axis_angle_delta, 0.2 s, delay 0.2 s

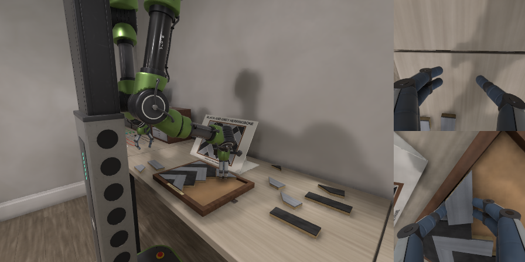R 371 -160 839, 12 13 -98, -68 -71 -18, 43, tips 0 -30 145, 12 30 147, -12 30 146. L 227 445 860, -3 0 -100, 100 -6 -3, 59, tips 0 39 146, 12 -38 146, -12 -38 146. Base. Camera -252 -744 1235, 61 77 -21, 78 -62 -1

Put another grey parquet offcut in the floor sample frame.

right position: 0.0 0.0 0.0; rotation: -0.32 -0.79 -0.52 0.1; gripper: 4.7; thumb: 0.0 -0.3 0.0; index: 0.0 0.3 0.0; middle: 0.0 0.2 0.0
left position: 0.0 0.0 0.0; gripper: 6.0; thumb: 0.0 0.0 0.0
base: 0.0 0.0 0.0
